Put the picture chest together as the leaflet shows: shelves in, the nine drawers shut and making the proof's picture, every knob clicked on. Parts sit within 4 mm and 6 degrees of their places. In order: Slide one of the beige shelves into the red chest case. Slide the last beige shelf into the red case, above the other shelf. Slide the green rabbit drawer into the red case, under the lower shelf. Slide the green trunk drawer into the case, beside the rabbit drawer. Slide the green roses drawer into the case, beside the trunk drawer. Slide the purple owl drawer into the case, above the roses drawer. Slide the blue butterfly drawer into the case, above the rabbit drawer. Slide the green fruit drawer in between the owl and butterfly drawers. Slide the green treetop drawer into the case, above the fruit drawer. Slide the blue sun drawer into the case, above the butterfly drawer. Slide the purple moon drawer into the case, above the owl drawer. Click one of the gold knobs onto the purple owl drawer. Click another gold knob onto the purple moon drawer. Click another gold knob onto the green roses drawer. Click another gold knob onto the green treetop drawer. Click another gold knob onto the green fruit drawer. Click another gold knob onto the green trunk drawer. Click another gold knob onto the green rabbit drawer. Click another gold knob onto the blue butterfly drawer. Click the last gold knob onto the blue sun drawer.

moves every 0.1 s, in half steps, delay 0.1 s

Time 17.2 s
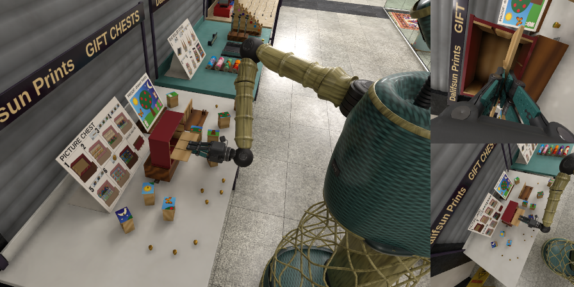C542 R484719481403500523500600500004e549639557

R491498501
R490498499
R490498499
R489498502
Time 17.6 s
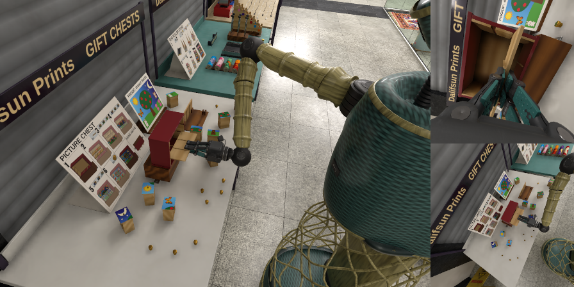C542 R482719482403501523501600500004e549638558

R489498502
R489498502
R489498502
R489498502
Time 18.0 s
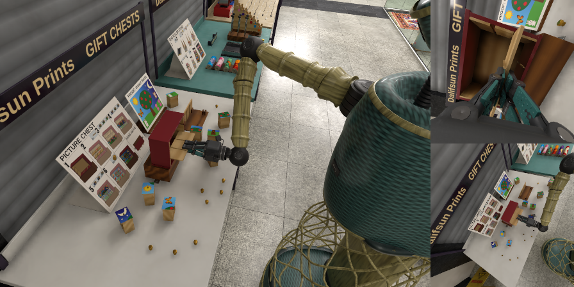C542 R480719482403501523501600500004e549638557

R489498502
R489498502
R489498502
R488498500
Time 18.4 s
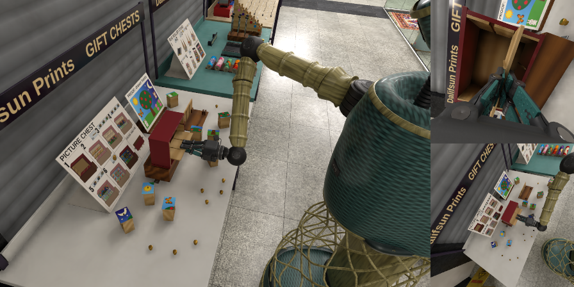C542 R477719483403501523501600500004e549637557

R488496500
R489496502
R489498502
R491498501
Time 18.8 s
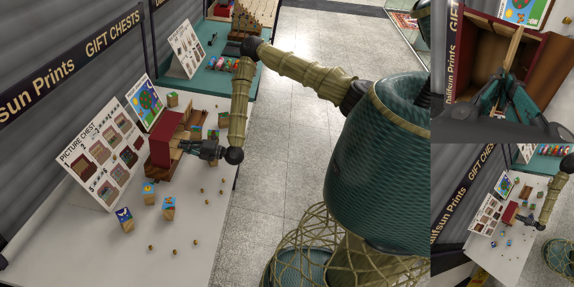C542 R475719484403501523501600500004e549637557

R490498499
R488496500
R489496502
R489498502
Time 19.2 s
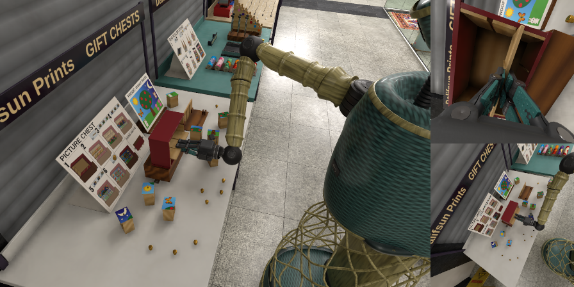C542 R472719484403501523501600500004e548637557

R489496502
R491496501
R491496501
R488496500
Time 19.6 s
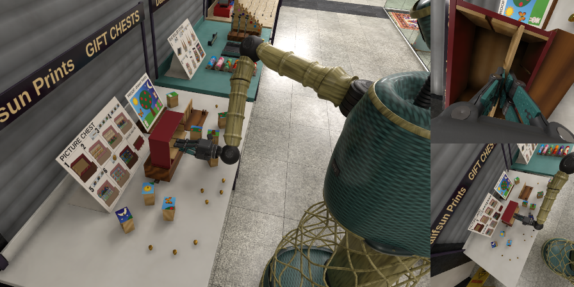C542 R470719485403501523501600500004e548637557

R488496500
R488496500
R489496502
R489496502
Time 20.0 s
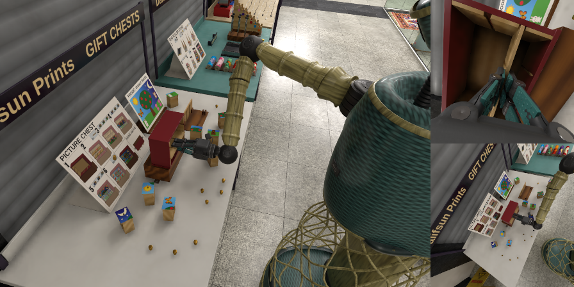C542 R468719485403501523501600500004e548636557

R489496502
R491496501
R502496499
hold
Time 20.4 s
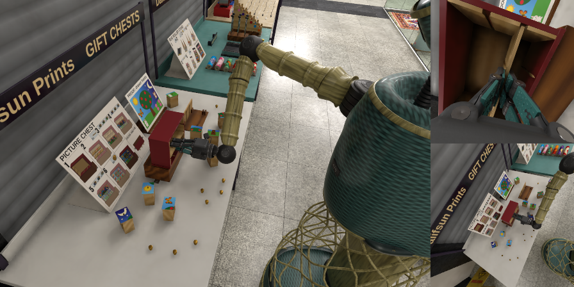C542 R466719486403501523501600500004e548636556

hold
hold
hold
hold
R502498499501500502514
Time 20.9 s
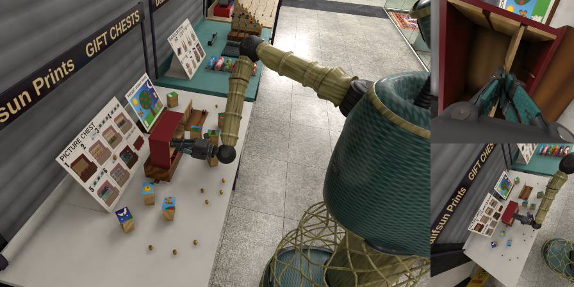C542 R466719486403501523501600500004e548636556

hold
hold
hold
R503502498
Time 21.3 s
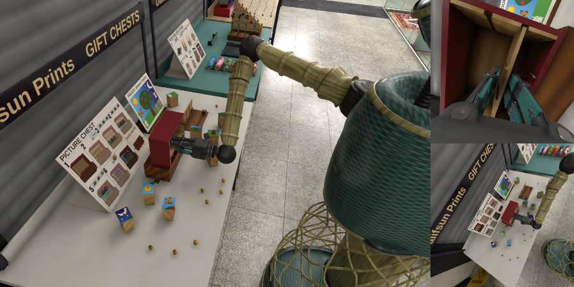C542 R467718486403500523500600500020e548636556

R514500496
R529498493
R546496489500498500500
R554492491504494499500
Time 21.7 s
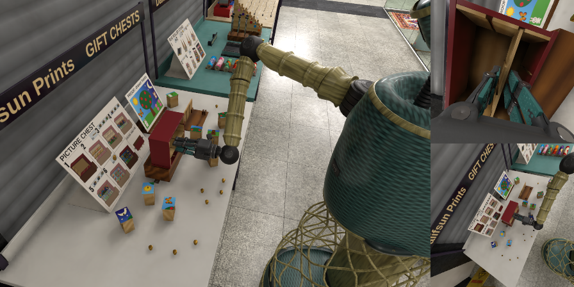C542 R471718485403500523500600500020e548637557

R551480498514482500500
R540470507520474501505
R530468513522470500500e556444542
R522474515521474498500
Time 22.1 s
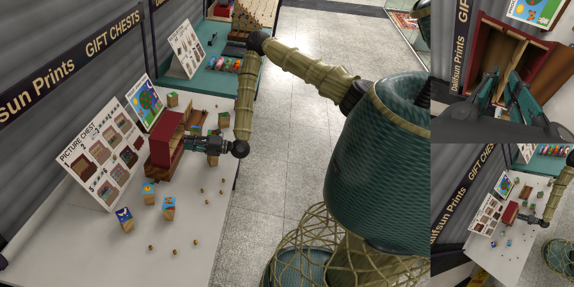C542 R481714485400499509500599511020e555632563

R512484507512484500500
R503496501504494499505
R500500500502500499504
R500500500500500500496
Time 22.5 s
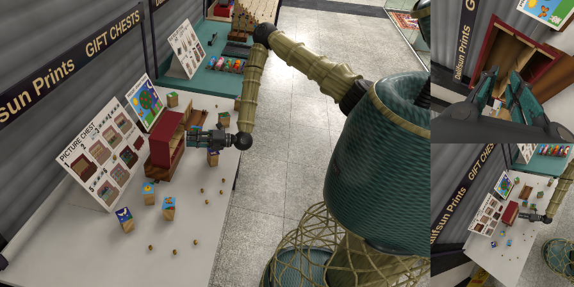C542 R483711486400499499499598519025e563625568

hold
hold
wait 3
R501498497
hold
